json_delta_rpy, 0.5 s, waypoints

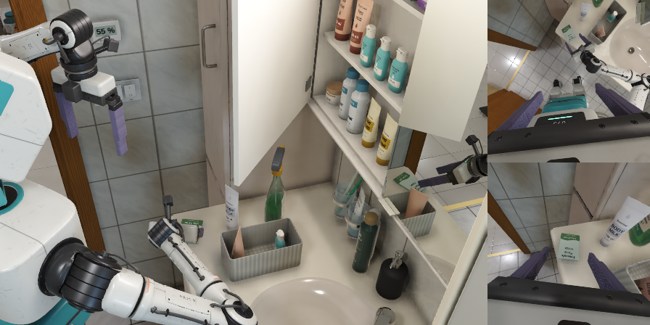R 494 -120 77, 66 27 -71, 37 -93 -1, 96. L 299 -58 518, 0 0 -100, 0 -100 0, 128. Camera -334 -760 1170, 69 36 -63, 47 -88 0

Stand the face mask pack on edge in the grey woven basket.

{"right": {"position": {"x": 19.3, "y": 5.9, "z": -38.6}, "rotation": {"roll": -0.4, "pitch": 0.2, "yaw": 0.0}, "grip": 0.67}}
